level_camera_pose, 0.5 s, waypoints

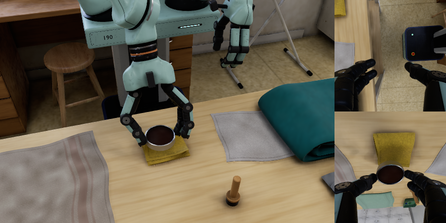R -20 548 532, 17 90 -40, 97 -9 21, 71, tips 0 -44 177, 15 44 179, -15 56 178. L 166 528 844, -18 98 -5, -27 0 96, 71, tips 0 48 177, 15 -46 178, -15 -46 178. Camera 630, 0 67 74, 100 0 0
R495637383517590460597491521071t500500500i500500500m500500500 L541632461482598495473500596071t500500500i500500500m500500500

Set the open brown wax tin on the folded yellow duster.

R494636394516591461597492521056t500506499i499492499 L541632461482598495473500596072
